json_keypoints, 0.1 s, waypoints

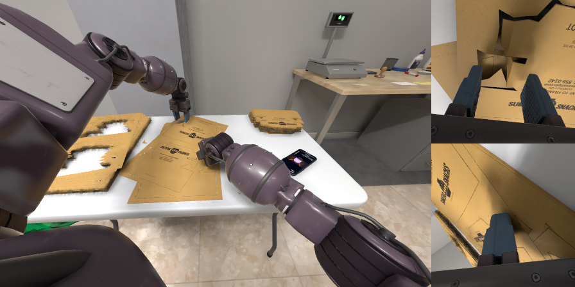R 630 396 17, 20 67 -72, -22 -69 -69, 0. L 730 671 52, 0 1 -100, 37 -93 -1, 50. Camera 331 58 416, 59 54 -60, 68 -74 0
{"right": {"points": [606.4, 315.7, 103.8, 632.3, 402.4, 24.3, 627.9, 388.7, 10.4]}, "left": {"points": [729.7, 670.3, 172.0, 742.6, 638.5, 51.8, 716.4, 703.5, 52.3]}}

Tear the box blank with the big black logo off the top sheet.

{"right": {"points": [608.2, 316.1, 98.7, 632.5, 402.9, 18.8, 628.2, 388.9, 4.9]}, "left": {"points": [734.6, 665.2, 171.0, 743.6, 642.7, 50.9, 724.9, 689.1, 51.2]}}
